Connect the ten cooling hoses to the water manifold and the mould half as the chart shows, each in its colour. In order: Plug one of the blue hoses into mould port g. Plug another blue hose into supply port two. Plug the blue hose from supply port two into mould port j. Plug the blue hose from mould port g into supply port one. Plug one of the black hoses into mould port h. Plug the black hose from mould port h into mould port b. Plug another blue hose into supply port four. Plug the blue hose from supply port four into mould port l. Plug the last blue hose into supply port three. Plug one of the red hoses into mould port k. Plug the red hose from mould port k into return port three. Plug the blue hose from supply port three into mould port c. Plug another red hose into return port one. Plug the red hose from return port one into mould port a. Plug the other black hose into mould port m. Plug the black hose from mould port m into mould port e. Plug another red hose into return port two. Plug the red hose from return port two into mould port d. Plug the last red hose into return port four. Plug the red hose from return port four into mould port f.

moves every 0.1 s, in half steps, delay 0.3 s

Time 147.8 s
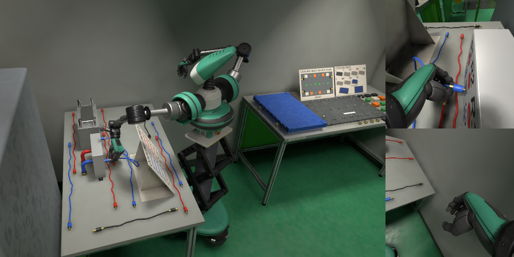C534 R501723751500600500425500566028t515525624i521568625m504568626r488569622l472571609e604664737 L397798587459588474428486568000t511459623i523444626m506450625r490457556l478458551e442703569

L485498497
hold
hold
hold
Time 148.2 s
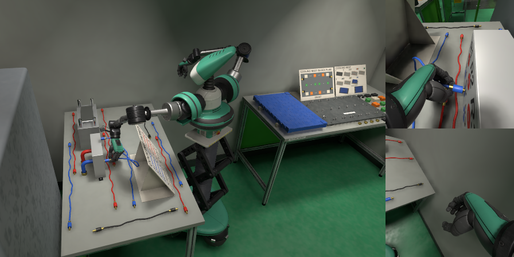C534 R501723751500600500425500566028t515525624i521568625m504568626r488569622l472571609e604664736 L397798587459587474428486568000t510459623i524444626m506450625r490457556l478458551e441703569

L500496500m500508496
L513496503t505494498i499505498m500503498r500501502l500501501
L515496503t504503500i500498499m500493499r500501504l501503503
Lt502508501i500492500m500487500r500503507l501502507
Lt502509501i500491501m500486501r500502508
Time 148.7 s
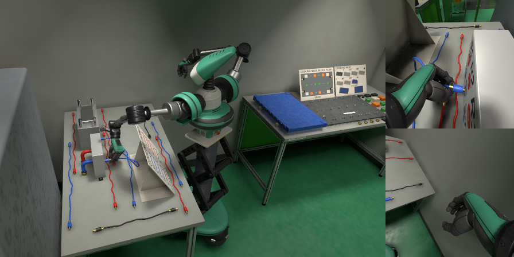C534 R501723751500600500425500566028t515525624i521568625m504568626r488569622l472571609e604664736 L398798587458587474428486568000t512460624i524445626m507451625r490457556l478458551e442703569

Lt502507501m500492501r500501505l500500504
Lt502505500i500498500l500500502
Lt501501500r500500501
Lt500499500
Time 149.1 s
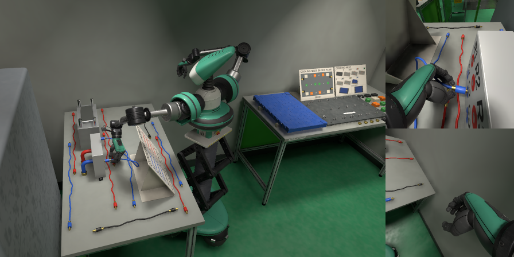C534 R500723751500600501425500566028t515525624i521568625m504568626r488569622l472571609e604664736 L399798587458587474428486568016t514469625i524438626m507438625r490460564l479461558e442704568

hold
Lt500494500i500505500m500505500
Lt500494500
Lt500494500i500505500m500505500
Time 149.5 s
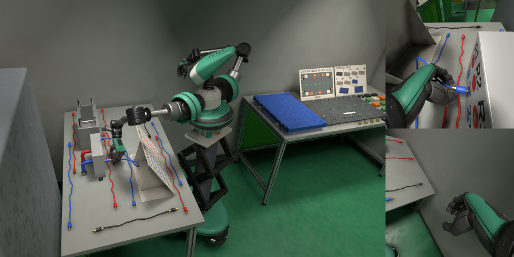C534 R500723751500600501425500566028t515525624i521568625m504568626r488569622l472571609e604664736 L399798588458587474428486568019t515470625i524437625m506437625r490460566l479461559e443704568

Lt500494500i500505500m500505500
Lt500499499i500505500m500505500
Li500506500m500505500
Li500501499m500506499
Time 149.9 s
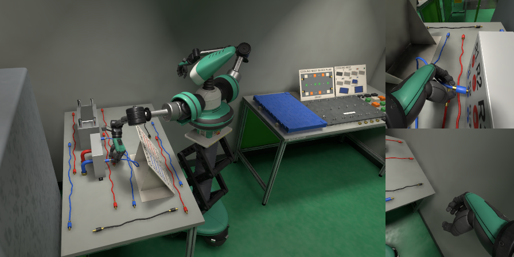C534 R500723751500600500425500566028t515525624i521568625m504568626r488569622l472571609e604664736 L399798588458587474428486568009t515466625i524442625m506442625r490460566l479461559e442704568

Lm500506500
L496498499t501499500m500505500
L491498498t501496499i499503499m500500499
L485498497t502492498i499506499m499502498r500499498l500500498
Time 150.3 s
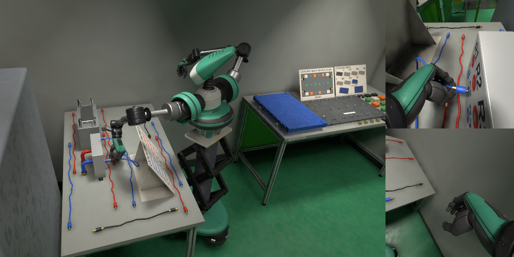C534 R500723751500600501425500566028t515525624i521568625m504568626r488569622l472571609e604664736 L399798588458587474428486568004t514466624i524445626m507449625r490460566l479461559e443704568

L481500498t503490497i499507499m499503497r500500497l501500497
L481502498t504490497i499507498r500500497
L479506496t504490497i498508497m500505497r500500497l501499497
L477506497t505489497i498509497r500500497
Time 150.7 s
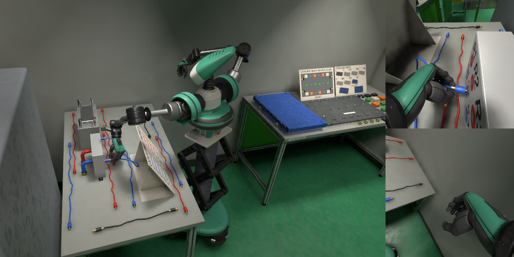C534 R501723751500600500425500566028t515525624i521568625m504568626r488569622l472571609e604664736 L398798587458587474428486568001t512463623i524445626m506450625r490460565l478461558e442703569

L477502499t505489497r500500497l500500498
L481496498i498510496m499506497r500500497l500500498
L485494495i497512496l500500498
L486496493r500499497l500499498
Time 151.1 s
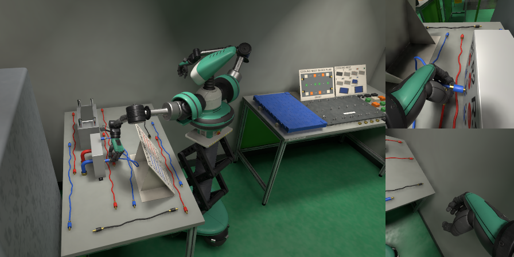C534 R501723751500600500425499566028t515525624i521568625m504568626r488569622l472571609e604664737 L397798588459587474428486568000t511460623i524443627m507449625r490460561l479460555e441703571

L488498490
L486500491
L485500495m499507497r500499499l500499499
L485500497
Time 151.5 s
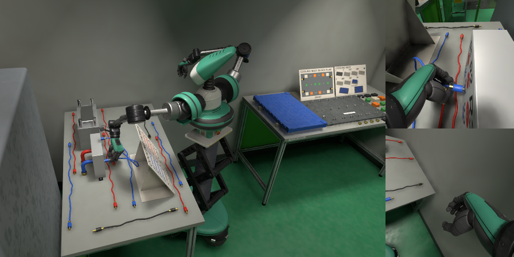C534 R501723751500600500425500566028t515525624i521568625m504568626r488569622l472571609e604664736 L397798587459587474428486568000t510460623i524443627m506449625r490459558l479460552e441703570

hold
L485500497t506490497r499499499
hold
hold
